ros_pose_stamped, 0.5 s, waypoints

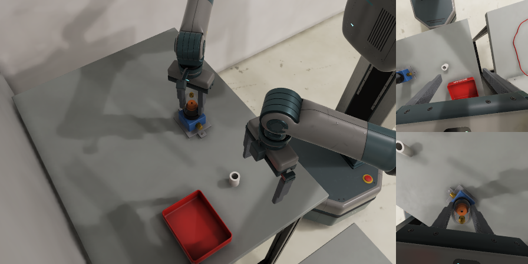R 712 -79 86, 0 0 -100, 63 -78 0, 54. L 688 280 212, 0 0 -100, 0 100 0, 128. Camera 1019 607 1041, -24 -51 -82, -90 44 0
right_pose: {position: {x: 0.7120, y: -0.0788, z: 0.0864}, orientation: {x: -0.943, y: -0.333, z: 0.000, w: 0.000}}
right_gripper: {position: 0.0543}
left_pose: {position: {x: 0.6876, y: 0.2802, z: 0.2118}, orientation: {x: 0.001, y: -1.000, z: 0.001, w: 0.001}}
left_gripper: {position: 0.1280}

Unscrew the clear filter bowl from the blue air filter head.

right_pose: {position: {x: 0.7125, y: -0.0791, z: 0.0864}, orientation: {x: -0.942, y: -0.335, z: 0.001, w: 0.000}}
right_gripper: {position: 0.0683}
left_pose: {position: {x: 0.6880, y: 0.2797, z: 0.2118}, orientation: {x: 0.001, y: -1.000, z: 0.000, w: 0.000}}
